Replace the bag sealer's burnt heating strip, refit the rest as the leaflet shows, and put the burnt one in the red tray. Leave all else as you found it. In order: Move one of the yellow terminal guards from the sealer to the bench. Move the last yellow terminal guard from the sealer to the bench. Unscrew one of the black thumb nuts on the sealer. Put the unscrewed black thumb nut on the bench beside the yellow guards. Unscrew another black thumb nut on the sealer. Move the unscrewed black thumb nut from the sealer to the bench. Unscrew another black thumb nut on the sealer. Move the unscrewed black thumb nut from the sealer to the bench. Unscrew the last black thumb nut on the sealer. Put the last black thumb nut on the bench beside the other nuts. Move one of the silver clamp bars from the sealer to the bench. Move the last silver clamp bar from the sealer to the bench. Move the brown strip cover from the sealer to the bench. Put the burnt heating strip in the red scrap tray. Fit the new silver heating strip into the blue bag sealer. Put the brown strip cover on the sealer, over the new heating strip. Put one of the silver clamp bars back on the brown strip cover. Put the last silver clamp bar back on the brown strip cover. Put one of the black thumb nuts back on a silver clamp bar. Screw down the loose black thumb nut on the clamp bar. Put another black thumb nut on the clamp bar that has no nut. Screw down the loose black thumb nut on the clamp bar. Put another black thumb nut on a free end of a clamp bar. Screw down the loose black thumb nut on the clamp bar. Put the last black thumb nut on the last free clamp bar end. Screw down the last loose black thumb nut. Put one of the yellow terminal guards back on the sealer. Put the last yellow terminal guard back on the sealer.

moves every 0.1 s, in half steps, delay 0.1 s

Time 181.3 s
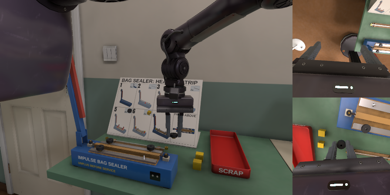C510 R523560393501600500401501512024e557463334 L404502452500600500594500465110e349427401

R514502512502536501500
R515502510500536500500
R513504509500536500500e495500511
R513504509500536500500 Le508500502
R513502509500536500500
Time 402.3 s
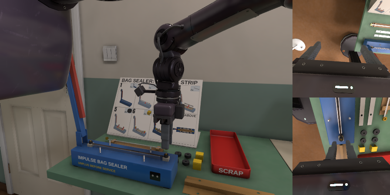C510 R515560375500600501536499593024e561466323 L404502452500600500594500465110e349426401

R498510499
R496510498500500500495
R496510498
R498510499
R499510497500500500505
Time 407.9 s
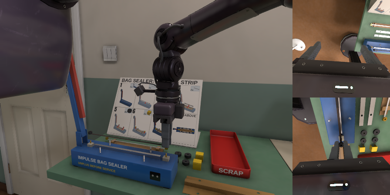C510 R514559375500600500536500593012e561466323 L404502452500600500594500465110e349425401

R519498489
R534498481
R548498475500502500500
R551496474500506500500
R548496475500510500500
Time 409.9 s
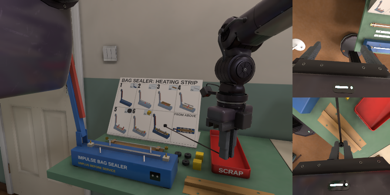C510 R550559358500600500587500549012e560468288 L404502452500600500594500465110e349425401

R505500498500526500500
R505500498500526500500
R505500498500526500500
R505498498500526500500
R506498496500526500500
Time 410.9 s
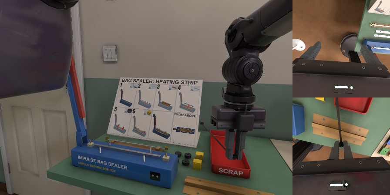C510 R555560357500600500600500497012e559468287 L404502452500600500594500465110e349425401

R513508529502524501500
R517514542502524501500
R519518552500524500500e513494564 Le505502503
R520520554501520498500
R522518551501514498500
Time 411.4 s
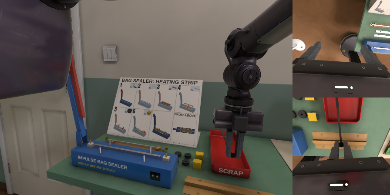C510 R560564368500600500597500474012e562467297 L404502452500600500594500465110e350426401

R514524543500508500500
R514524543
R512524539
R511524537
R506526523
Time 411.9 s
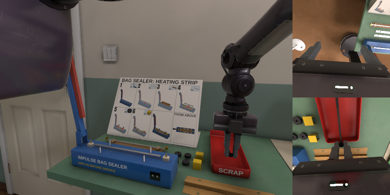C510 R564570379500600500595500469012e562468313 L404502452500600500594500465110e349426401

R504526511
R501518503
R499510502
hold
hold
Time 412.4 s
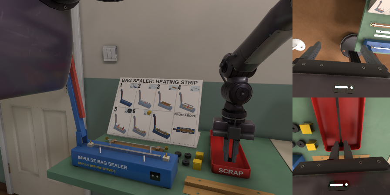C510 R565576383500600500595500469012e561470318 L404502451500600500594500465110e349426401

hold
hold
hold
R496496498
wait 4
R499502497
R497504496
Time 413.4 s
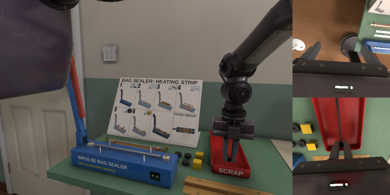C510 R565576384500600500595500469012e561470318 L404502452500600500594500465110e349426401

R497506496
R497508496
R497510496e498498513
R497510496
R497508496501500498500
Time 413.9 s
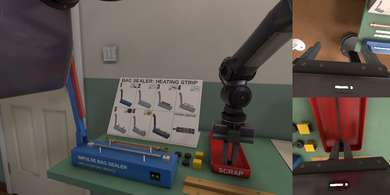C510 R565579383500600500595500469012e561471319 L404502452500600500594500465110e349425401

R497508496
R499508497
R499508497
R498508499
R500508500
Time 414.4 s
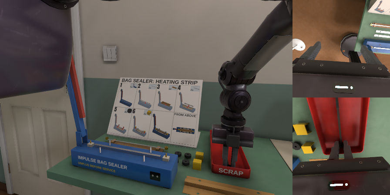C510 R565582383500600500595500469012e561471320 L404502452500600500594500465110e349425401

R498504499
hold
R498500499
hold
hold
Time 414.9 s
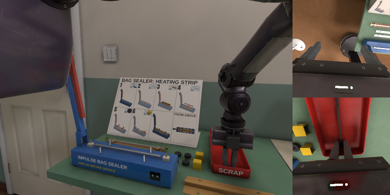C510 R565583383501600500595500469012e561472320 L404502452500600500594500465110e349425401

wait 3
R499500497
R499502497
R496502498
R496500498
R498500499
R498502499
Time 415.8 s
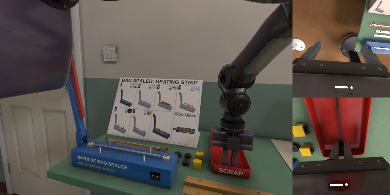C510 R565584383500600500595500469012e561472321 L404502452500600500594500465110e349425401

hold
R499500497
R499502497
R499502497498498499500
R498498499500500500500
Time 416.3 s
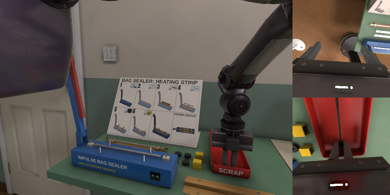C510 R565585383500600501595500469012e561473321 L404502452500600500594500465110e349425401

hold
R499498497500500500500
R499498497
hold
hold
R498498499500500500515
R498498499500500500510
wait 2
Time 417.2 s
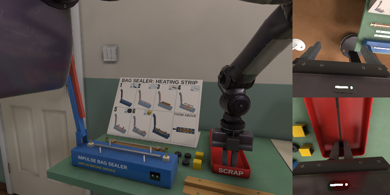C510 R565585383500600500595500469012e561473321 L404502452500600500594500465110e349425401

hold
hold
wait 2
R499492497
R499484497
R498474499
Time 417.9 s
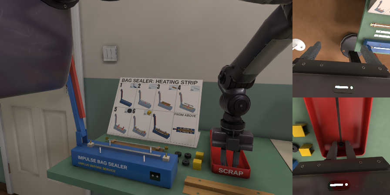C510 R565584383500600500595500469022e561473321 L404502452500600500594500465110e349425401

R498464499
R496460498500496500500
R492460503500492500500
R480466508498482499500
R470472516498472499500
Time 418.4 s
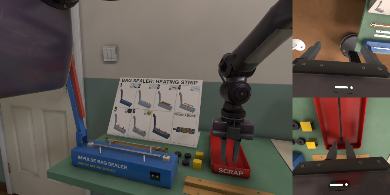C510 R564575383500600500596500472022e562470318 L404502451500600500594500465110e349425401

R466476519500466500500
R463478520500464500500
R461484521500466500500
R459490524500466500503e493490537
R457496528500466500500
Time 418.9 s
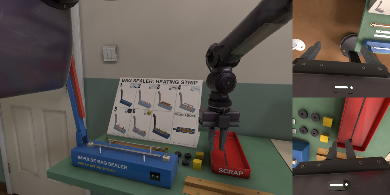C510 R555569388501600500600499503022e561468322 L404502452500600500594500465110e349425401

R454500529500466500500
R453500528499466502500
R452500530500466500494
R453500528500466500500
R453500528500466500500
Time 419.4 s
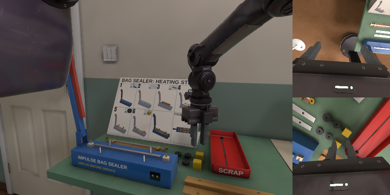C510 R544569396500600500594500533025e558467333 L404502452500600500594500465110e349425401

R454498529500466500504
R456498530500466500500e479494547
R456500530502466501500e478494545
R456500530502466501500e477498542
R454500529500466500500
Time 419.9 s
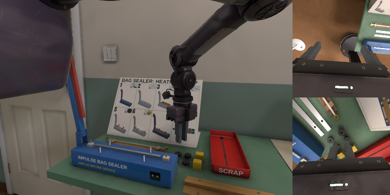C510 R530569406500600500576500565019e553466344 L404502452500600500594500465110e349425401

R454502529500466500497
R454500531500468500507
R452504530500470500500
R450508529502474501500
R448514528502478501500
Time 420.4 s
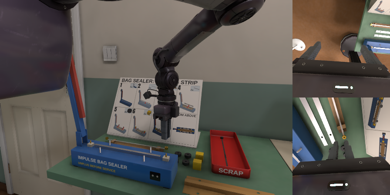C510 R517570415500600499552500585016e545466356 L404502452500600500594500465110e349426401

R446516527501480498500
R446516527501482498500e452508543
R462518519500488500500 Le506498505
R478522509
R491522500
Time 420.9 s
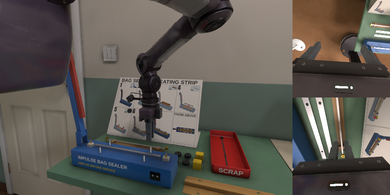C510 R504574422501600500536500593016e535469366 L404502452500600500594500465110e349425401

R498514499502500501500
R500510496
R499504497
hold
R501500498
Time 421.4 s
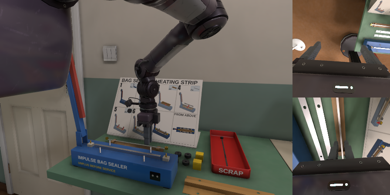C510 R502579423500600500536500593016e533472367 L404502452500600500594500465110e349425401

hold
hold
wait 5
R502498496
hold
R502500496
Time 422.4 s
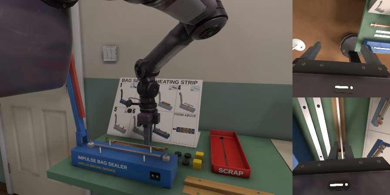C510 R502579423500600500536500593016e533472367 L403502452500600500594500465110e349425401

hold
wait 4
R501502498
R501504498500500500503
R499506497
R501508498502500501497
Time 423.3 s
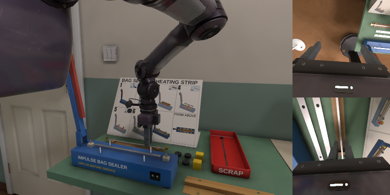C510 R502580423500600500536500593016e533473367 L404502452500600500594500465110e349425401

R502508496
R502506496500502500500e493500505
R501504498
R501504498500500500504
hold
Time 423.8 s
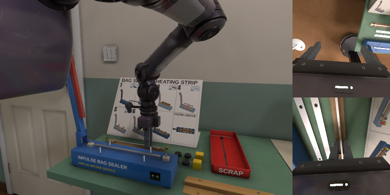C510 R502582423500600500536500593013e533473367 L403502452500600500594500465110e349426401

R500502496
hold
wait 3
R501500498500500500497
R501500498500500500497
R499500497502500501505
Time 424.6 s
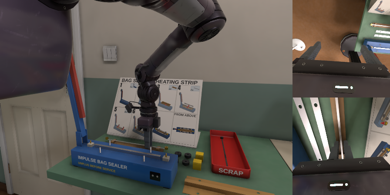C510 R502583423500600500536500593013e533474367 L403502452500600500594500465110e349426401

hold
R502498496500500500497
hold
hold
hold
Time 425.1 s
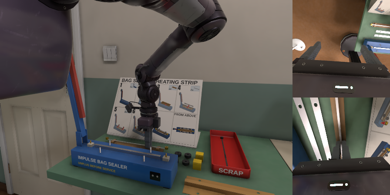C510 R502583423500600500536500593004e533474367 L404502452500600500594500465110e349426401

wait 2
R499496497
R499494497
R501488498
R501484498
R499480497
R499480497
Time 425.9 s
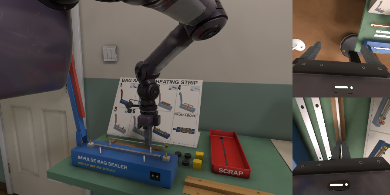C510 R502581423500600500536500593004e533473367 L404502452500600500594500465110e349426401

R501482498
R502484496
R502486496
hold
R499496497
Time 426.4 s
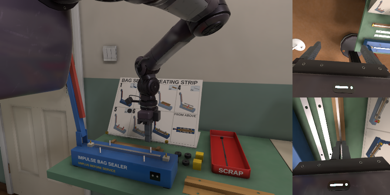C510 R502577423500600500536500593004e534470366 L404502452500600500594500465110e349426401

hold
hold
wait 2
R501494498e494494504 L502494496e506494505
R501480498e494482504 L502480496e506480505
R502464496e496468504 L500464496e507464504
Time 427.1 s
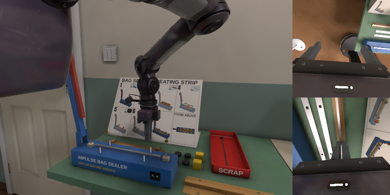C510 R502575423500600500536500593004e534469366 L404501452500600500594500465110e349425401

R500454496e496460503 L500454496e507458504
R500450496e496458503 L500452496e509456504
R502456496e496460504 L499456497e509458504
R501468498e493468505 L501468498e508466506
L501484498e508482506
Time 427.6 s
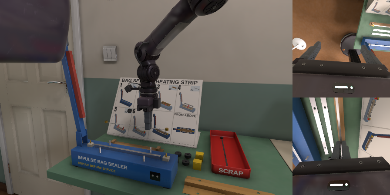C510 R502563423500600500536500593004e535458366 L403489452500600500594500465110e349414401

R501498498
hold
hold
hold
R502496487
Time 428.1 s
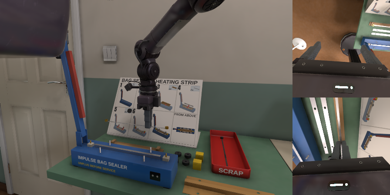C510 R502563423500600500536500593004e534456366 L403489452500600500594500465110e349412401

R505496476
R509494460 L502498496
R509492446
R511492438499500502500
R508494435
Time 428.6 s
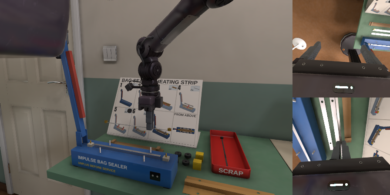C510 R504561413500600501536499593004e540455361 L404488452500600500594500465110e349412401

R497496434
R490498435
R485498437e518496478
R484500438e513496482
R484500443
